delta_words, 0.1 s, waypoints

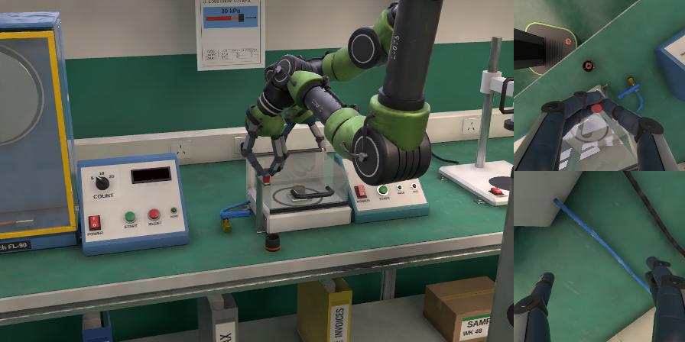R 132 542 1661, 0 100 0, -87 0 50, 126, tips 0 -75 146, 12 74 147, -12 74 147. L 17 460 1262, 0 100 0, -91 0 41, 3, tips 0 11 143, 12 -5 142, -12 -13 145. Camera 636, 0 34 94, 100 0 0

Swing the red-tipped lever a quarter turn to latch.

R up 1 near 1 tipaway 0 L right 10 up 2 away 4 ccw 5 close 3t500488495i500499500m500513495
